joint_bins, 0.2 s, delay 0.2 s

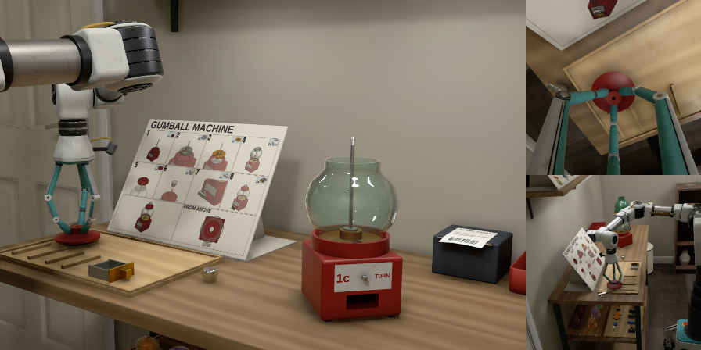R joints 101 5 -104 74 -81 79 29, 538 134 44, 0 0 -100, -77 -63 0, 22, tips 0 -16 198, 15 8 198, -16 10 199. Torso joints 279. Base. Camera -155 -1017 359, 74 65 -15, 66 -75 0

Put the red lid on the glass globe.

130 129 129 129 129 130 128 10 128 128 128 128 129 128 128 128 128 128 128 128 128
